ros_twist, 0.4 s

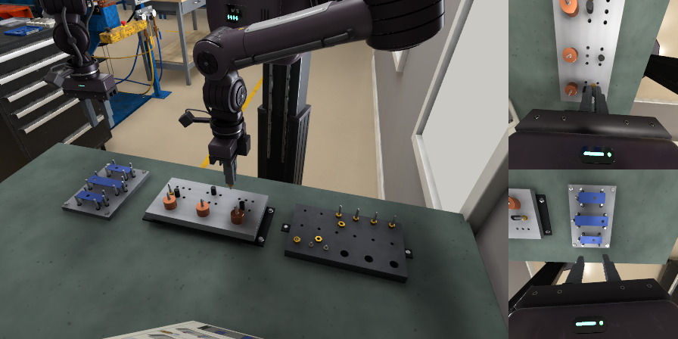R 403 -284 183, 0 0 -100, 34 -94 0, 34. L 366 79 117, 0 1 -100, -97 -23 0, 5. Base. Camera 824 395 571, -69 -38 -61, -49 87 0

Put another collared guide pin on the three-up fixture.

right_twist: {linear: {x: 0.000, y: -0.001, z: 0.000}, angular: {x: 0.00, y: 0.00, z: 0.00}}
right_gripper: {position: 0.034}
left_twist: {linear: {x: 0.061, y: -0.158, z: -0.005}, angular: {x: 0.00, y: 0.00, z: 0.00}}
left_gripper: {position: 0.000}
cmd_vel: {linear: {x: 0.000, y: 0.000}, angular: {z: 0.000}}
